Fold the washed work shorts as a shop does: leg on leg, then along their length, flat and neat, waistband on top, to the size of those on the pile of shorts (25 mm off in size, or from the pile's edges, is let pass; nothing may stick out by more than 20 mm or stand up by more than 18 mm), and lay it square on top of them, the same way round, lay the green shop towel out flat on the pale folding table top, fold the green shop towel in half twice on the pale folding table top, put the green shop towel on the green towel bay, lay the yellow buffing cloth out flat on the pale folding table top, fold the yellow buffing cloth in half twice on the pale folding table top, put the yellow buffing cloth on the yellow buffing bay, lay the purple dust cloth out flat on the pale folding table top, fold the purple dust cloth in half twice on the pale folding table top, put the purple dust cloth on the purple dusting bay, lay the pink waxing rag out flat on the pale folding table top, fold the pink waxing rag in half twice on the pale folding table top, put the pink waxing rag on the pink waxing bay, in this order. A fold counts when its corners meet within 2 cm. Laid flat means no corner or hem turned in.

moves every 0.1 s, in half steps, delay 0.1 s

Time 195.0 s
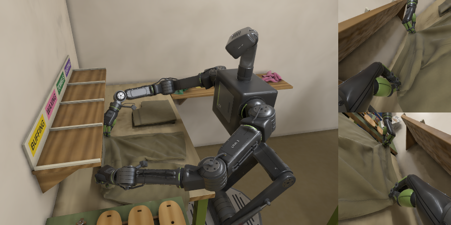C531 R416699514478596483473477406000t518562616i525548623m505544621r490543556l478542551e498654579 L436699428470595512572531438000t514458624i524452625m506451625r490457556l478458551e539645395

R498528504 L498528499496494504500
R500524504499504502500 L501524498496494503500
R500518504499504502500 L503518499
L503508499499496502500
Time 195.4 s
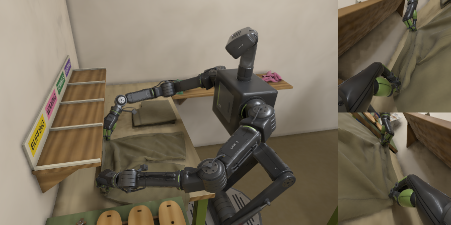C531 R416704514477596482472476407000t518562616i525548623m505544621r490543556l478542551e499657578 L435704428468594509574531440000t514458624i524452625m506451625r490457556l478458551e539647395

hold
R503498504
hold
hold
R502498501500500500500
